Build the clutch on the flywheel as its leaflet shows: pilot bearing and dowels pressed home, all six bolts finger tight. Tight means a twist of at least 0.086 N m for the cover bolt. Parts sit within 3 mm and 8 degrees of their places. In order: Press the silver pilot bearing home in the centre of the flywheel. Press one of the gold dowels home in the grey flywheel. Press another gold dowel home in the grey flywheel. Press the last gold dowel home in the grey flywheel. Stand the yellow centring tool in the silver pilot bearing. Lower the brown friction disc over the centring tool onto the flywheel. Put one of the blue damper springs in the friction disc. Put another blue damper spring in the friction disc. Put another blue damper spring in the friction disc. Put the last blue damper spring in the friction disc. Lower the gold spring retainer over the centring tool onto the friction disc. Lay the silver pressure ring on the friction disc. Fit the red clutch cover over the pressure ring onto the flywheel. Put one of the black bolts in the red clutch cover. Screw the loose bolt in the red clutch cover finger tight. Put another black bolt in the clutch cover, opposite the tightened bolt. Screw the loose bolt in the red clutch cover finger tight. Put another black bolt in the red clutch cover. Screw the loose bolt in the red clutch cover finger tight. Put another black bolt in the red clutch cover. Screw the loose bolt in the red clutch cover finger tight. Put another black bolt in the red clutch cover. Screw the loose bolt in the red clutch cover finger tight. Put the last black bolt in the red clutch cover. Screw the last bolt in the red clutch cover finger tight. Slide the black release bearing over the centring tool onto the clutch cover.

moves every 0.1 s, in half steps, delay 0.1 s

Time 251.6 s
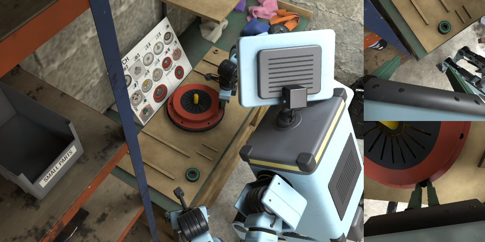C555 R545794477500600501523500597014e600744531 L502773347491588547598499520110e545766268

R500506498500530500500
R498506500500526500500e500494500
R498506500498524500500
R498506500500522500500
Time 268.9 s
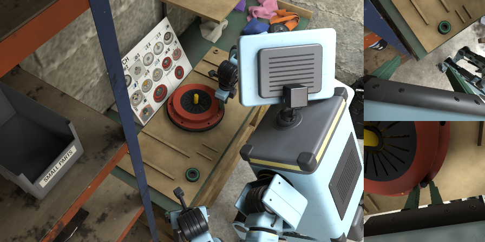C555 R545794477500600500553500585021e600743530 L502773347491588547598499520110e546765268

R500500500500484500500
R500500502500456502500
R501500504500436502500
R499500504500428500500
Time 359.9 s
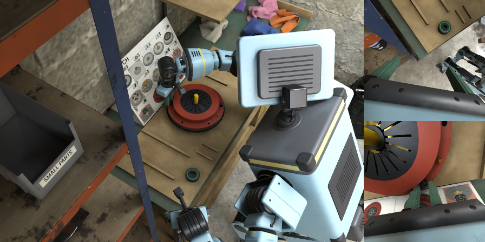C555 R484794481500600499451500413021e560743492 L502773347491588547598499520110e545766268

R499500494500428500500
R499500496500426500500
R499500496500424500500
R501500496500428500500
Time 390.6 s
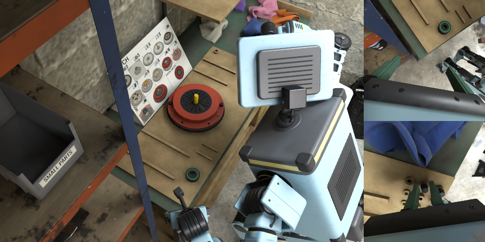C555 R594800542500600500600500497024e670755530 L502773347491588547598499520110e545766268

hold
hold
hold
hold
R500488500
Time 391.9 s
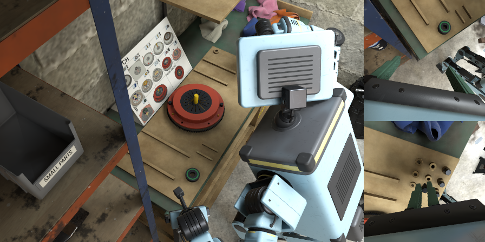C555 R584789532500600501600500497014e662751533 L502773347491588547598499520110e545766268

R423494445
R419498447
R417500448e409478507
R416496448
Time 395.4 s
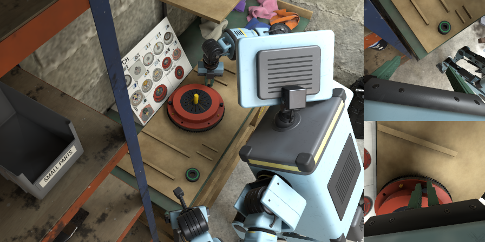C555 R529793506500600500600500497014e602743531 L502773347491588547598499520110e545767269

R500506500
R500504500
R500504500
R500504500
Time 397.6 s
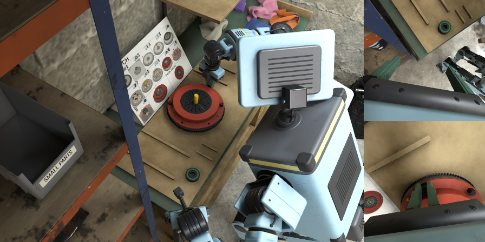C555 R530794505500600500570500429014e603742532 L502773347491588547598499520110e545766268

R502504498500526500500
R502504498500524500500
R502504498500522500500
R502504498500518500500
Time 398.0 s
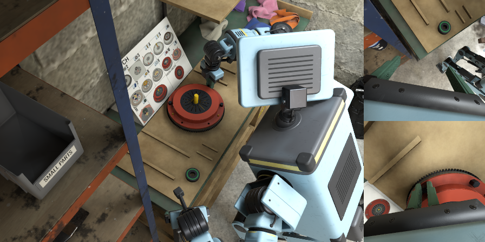C555 R531794505500600500555500416014e603742532 L502773347491588547598499520110e545766268

R502504498500512500500
hold
hold
R500504500500500498514
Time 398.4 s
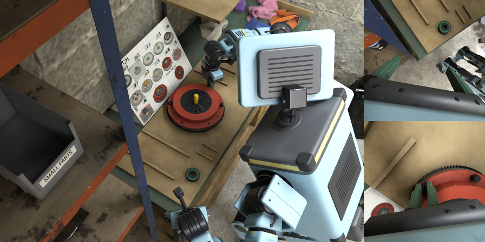C555 R531794505500600501547501412014e603742532 L502773347491588547598499520110e545766268

R500504500500500498507
hold
hold
R500500500498494500500
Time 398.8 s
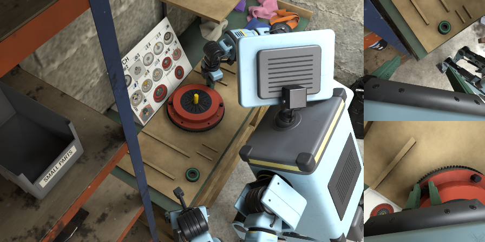C555 R531794505501600500547500412021e603742532 L502773347491588547598499520110e545766268

R500500500498470500500
R498500502500446500500e500500500
R496500503500432502500e500500500
R496500503500428502500e500500500
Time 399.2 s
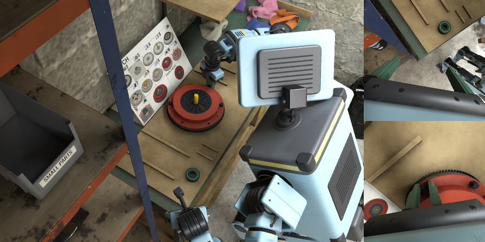C555 R531794505501600500564499423021e603743532 L502773347491588547598499520110e545766268

R496502503500428500500
R496500503500428500500
R496500503500430500500
R496500503500436500500
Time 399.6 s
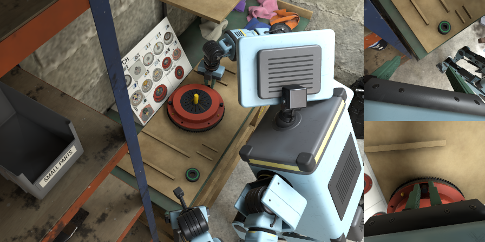C555 R530795505500600500594500467021e603744532 L502773347491588547598499520110e545766268

R496500501500460500500
hold
hold
hold
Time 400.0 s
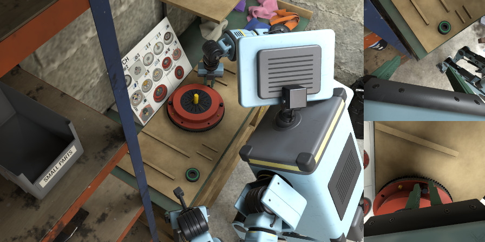C555 R529794506500600500600500497021e602745532 L502773347491588547598499520110e545766268

R500500500500500500479
hold
hold
hold
R502500500500516500500
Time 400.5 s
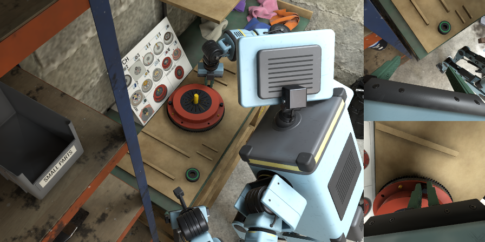C555 R529794506500600500600500497014e602745532 L502773347491588547598499520110e545766268

R504500499500544500500
R504498497500564500500e504490497
R504498497500570500500e502488500
R504498497500572500500e502492500
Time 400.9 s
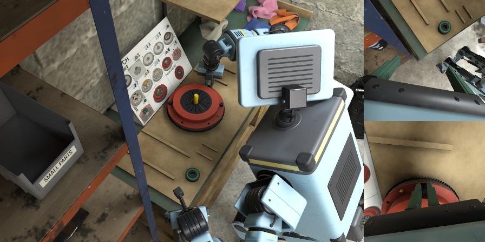C555 R530794505500600500595500470014e603744532 L502773347491588547598499520110e545766268

R504498497500572500500e502494500 Le498502500
R504498497500572500500e502494500
R503498495500568500500e502494500
R504498497500552500500
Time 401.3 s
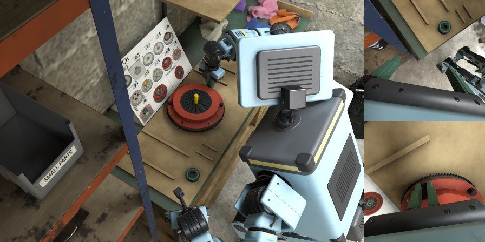C555 R531794505500600500567500425014e603743532 L502773347491588547598499520110e545766268

R502498498500526500500
R500498498500508500515
R500498500500500500507
R500498500
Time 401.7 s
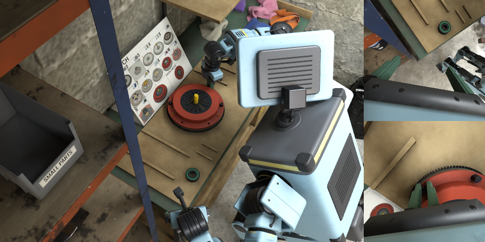C555 R531794505500600500547500412016e603742532 L502773347491588547598499520110e545766268

hold
R500500500500484498500
R498500502500458500500
R496500503500436500500
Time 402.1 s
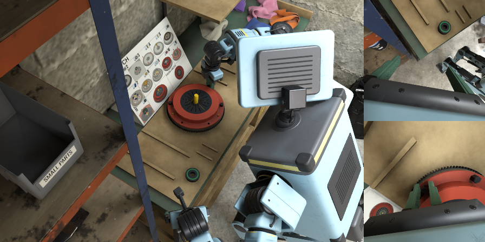C555 R531794505500600500551500414021e603742532 L502773347491588547598499520110e545766268

R497500505500430500500
R496500503500428500500
R498502502500428500500e500500500
R496502501500430500500
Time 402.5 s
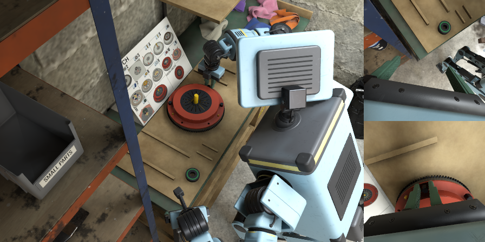C555 R530794505500600500586500449021e603744532 L502773347491588547598499520110e545766268

R496500501500432500500
R496502501500446500500
R498500500500472500500
hold
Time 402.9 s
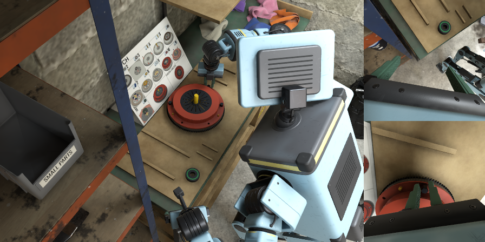C555 R529794505500600500600500494021e602744532 L502773347491588547598499520110e545766268

hold
R500500500500502500479
hold
hold
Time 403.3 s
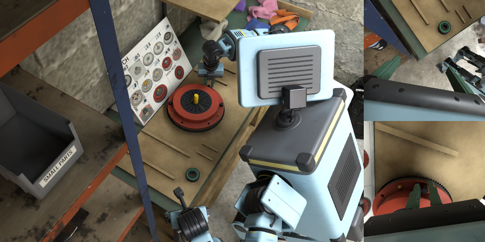C555 R529794505500600500600500497015e602744532 L502773347491588547598499520110e545766268

hold
R502500500500504500500
R502500500500528500500
R504500499500556500500
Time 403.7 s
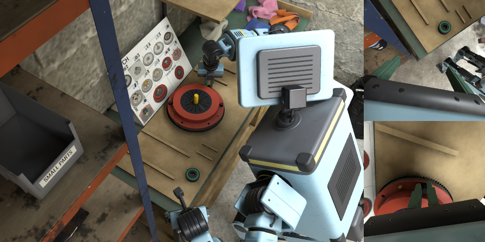C555 R529794505500600500600500493014e602744532 L502773347491588547598499520110e545766268

R506500499500570500500e504490499
R506498499500572500500
R505498497500572500500
R505498497500572500500
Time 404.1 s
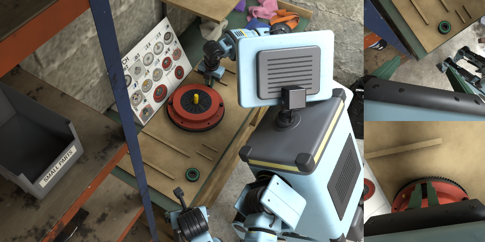C555 R530794505500600500584500446014e603743532 L502773347491588547598499520110e545766268

R505498497500570500500
R505498497500564500500
R504498497500540500500
R502498500500514500514
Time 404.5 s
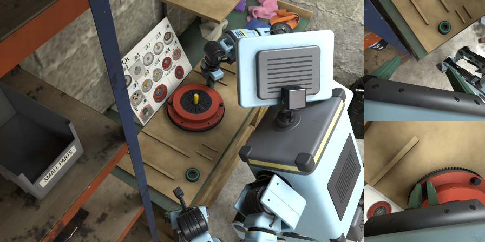C555 R531794505500600500549500413014e603743532 L502773347491588547598499520110e545766268

R502498500500502500507
hold
hold
R498500500500494500500
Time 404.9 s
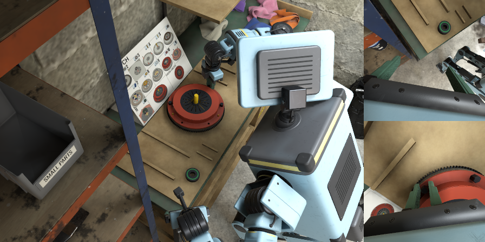C555 R531794505500600500547500412021e604743532 L502773347491588547598499520110e545766268

R498500502500470500500
R498500502500444500500e498496498
R498500502500432500500
R496500503500428500500
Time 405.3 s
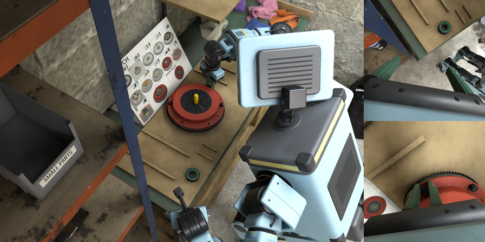C555 R531794505500600500569500428021e603742532 L502773347491588547598499520110e545766268

R496502503500428500500
R494500501500428500500
R494500501500430500500
R496500501500436500500
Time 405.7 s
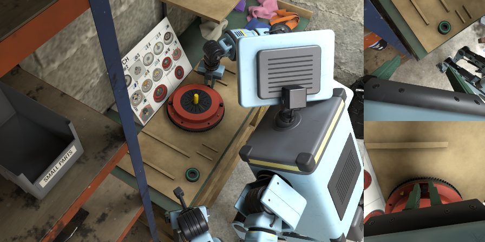C555 R530794505500600500596500473021e603744532 L502773347491588547598499520110e545766268

R498502500500460500500
hold
hold
hold
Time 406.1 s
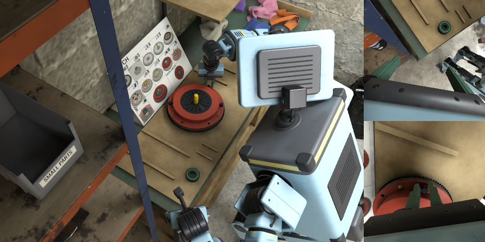C555 R529794505500600500600500497021e602745532 L502773347491588547598499520110e545766268

R500500500500500500479
hold
hold
hold
R502500500500516500500e500492500
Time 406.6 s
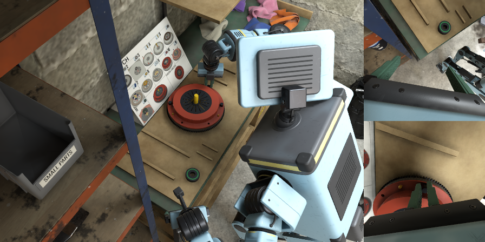C555 R529794505500600500600500497014e602745532 L502773347491588547598499520110e545766268

R504500499500544500500e502490500 Le498504500
R504500499500564500500e502492500
R506500499500570498500
R505500497500572500500
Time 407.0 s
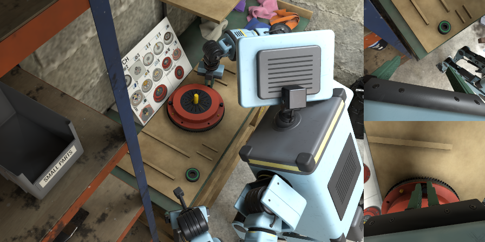C555 R530794505500600500595500470014e603743532 L502773347491588547598499520110e545766268

R505500497500572500500
R504500497500570498500
R503500495500568498500
R503500495500554500500e500490498
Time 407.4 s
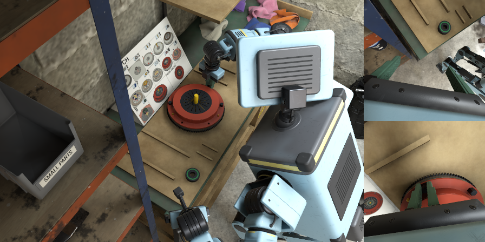C555 R530794505500600500567500426014e603743532 L502773347491588547598499520110e545766268

R502500498500526500500
hold
hold
R500500500500500500514
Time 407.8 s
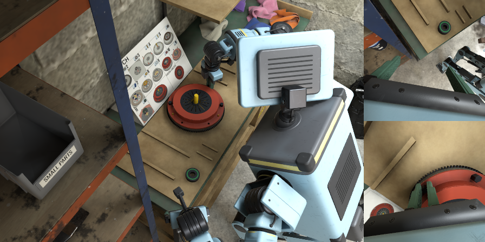C555 R531794505500600500547500412014e603742532 L502773347491588547598499520110e545766268

R500500500500500500507
hold
hold
R500500500500494500500
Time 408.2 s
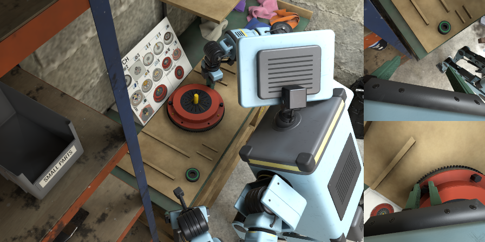C555 R531794505500600500547500412021e603742532 L502773347491588547598499520110e545766268

R500498500500470500500
R498498502500444500500
R496500503500432500500
R496502503500428500500
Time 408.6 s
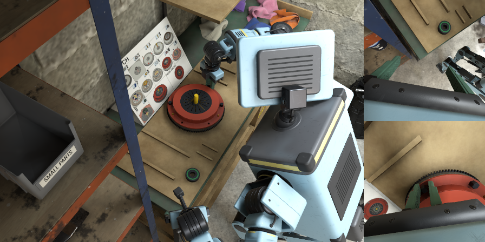C555 R531794505500600500564500423021e603742532 L502773347491588547598499520110e545766268

R496502503500428500500
R496500503500428500500e496500499
R496500501500430500500e495498497 Le498504500
R496500501500436500500
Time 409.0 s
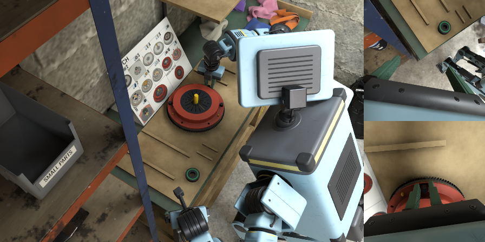C555 R530794505500600500594500467021e603744532 L502773347491588547598499520110e545766268

R498500500500460500500
hold
hold
hold
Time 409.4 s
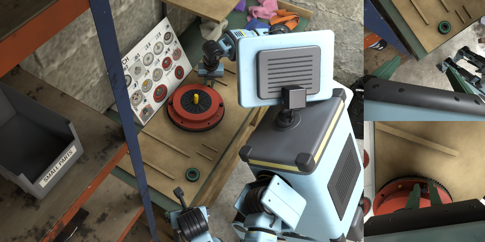C555 R529794505500600500600500497021e602744532 L502773347491588547598499520110e545767269

R500500500500500500479
hold
hold
hold
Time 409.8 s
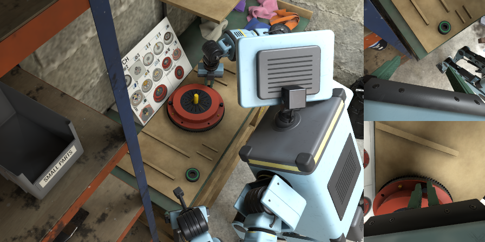C555 R529794505500600500600500497014e602744532 L502773347491588547598499520110e545767269

R502500500500516500500
R504500499500544498500
R506500499500564498500
R506500499500570500500
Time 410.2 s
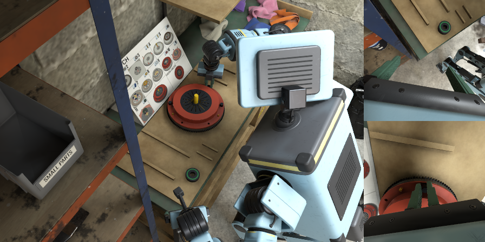C555 R530794505500600500597500476014e602744532 L502773347491588547598499520110e545767269

R506500499500572500500e504488499
R506500499500574498500
R506500499500572498500
R506500499500570500500
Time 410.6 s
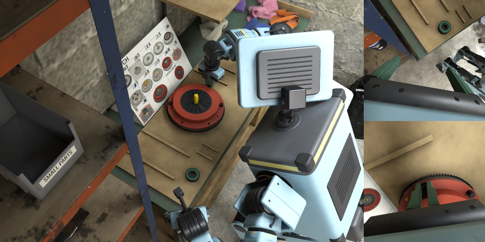C555 R530794505500600500572500430014e603742532 L502773347491588547598499520110e545767269

R504500499500552500500
R504498499500526498500
R502500502500508500515
R502500502500502500507
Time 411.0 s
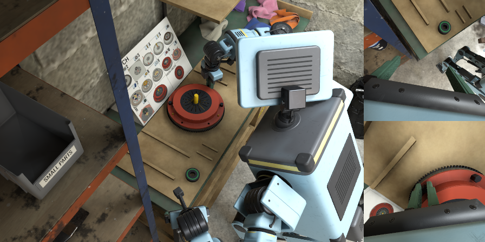C555 R531794505500600500547500412014e603742532 L502773347491588547598499520110e545767269

hold
hold
R498500500500482498500
R498500502500456500500
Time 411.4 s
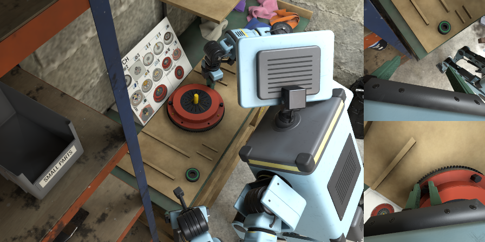C555 R531794505500600500551500414021e603742532 L502773347491588547598499520110e545767269

R496500503500436500500
R496498503500428500500e496500499
R496498503500428500500e498498498
R496500501500428500500e498502500
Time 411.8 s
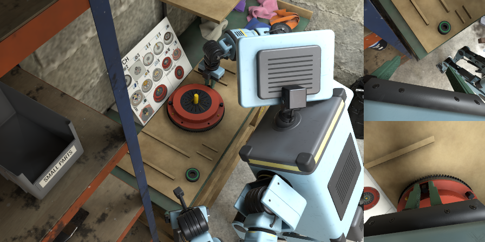C555 R530794505500600500582500443021e603743532 L502773347491588547598499520110e545766269

R498504500500430500500e496506499
R496500501500432500500
R498502502500448500500
R498500500500474500500
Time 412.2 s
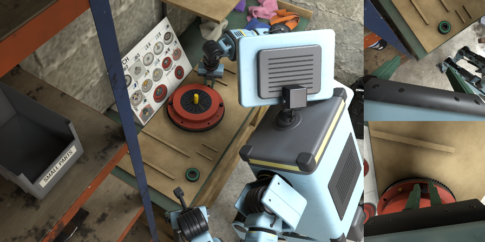C555 R530794505500600500600500491021e602744531 L502773347491588547598499520110e545766268

hold
hold
R500500500500500500479
hold
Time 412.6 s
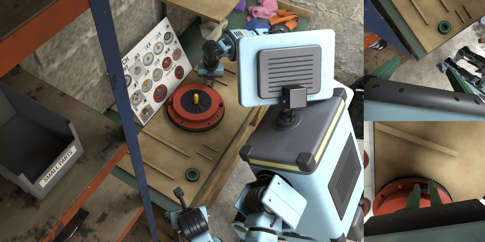C555 R529794505500600500600500497021e602744531 L502773347491588547598499520110e545766268

hold
hold
R502500500500506500500
R502500500500530500500
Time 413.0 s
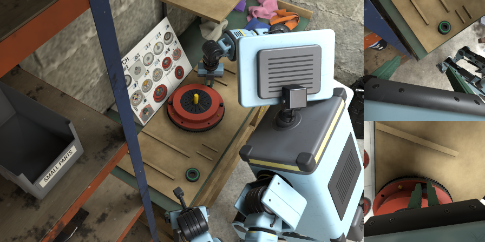C555 R529794505500600500600500497014e602744531 L502773347491588547598499520110e545766268

R504500499500556500500
R506500499500570500500
R505500497500572500500e504490499
R505500497500570500500
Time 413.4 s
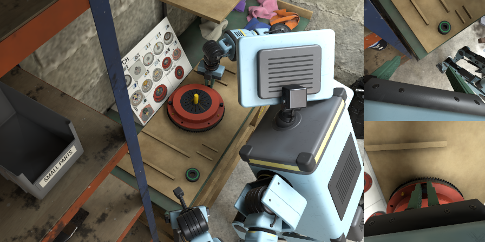C555 R530794505500600500590500457014e603744532 L502773347491588547598499520110e545766268

R505500497500570500500
R503500495500570500500
R503500495500564500500
R502500498500540500500
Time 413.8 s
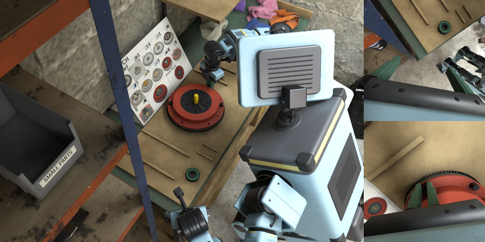C555 R531794505500600500557500418014e603743532 L502773347491588547598499520110e545766268

R502498498500516500515
R500498500500502500507
hold
R500500500
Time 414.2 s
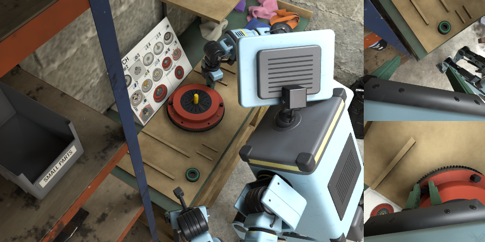C555 R531794505500600500547500412021e603742532 L502773347491588547598499520110e545766268

R500502500500496500500
R498502502500472500500
R498500502500444500500
R498500502500430500500e498498498
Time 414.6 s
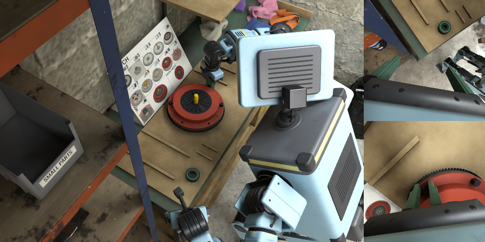C555 R531794505500600500559500419021e603743532 L502773347491588547598499520110e545766268

R496500503500428500500
R495498503500428500500
R496500503500428500500
R496500503500430500500
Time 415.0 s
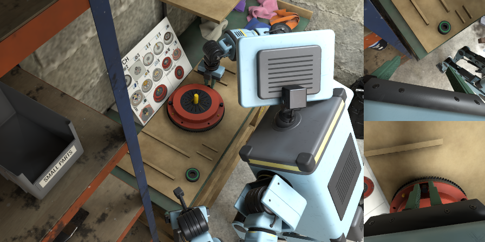C555 R530794505500600500592500461021e603743532 L502773347491588547598499520110e545766268

R496498501500438500500
R498500500500460500500
hold
R500500500
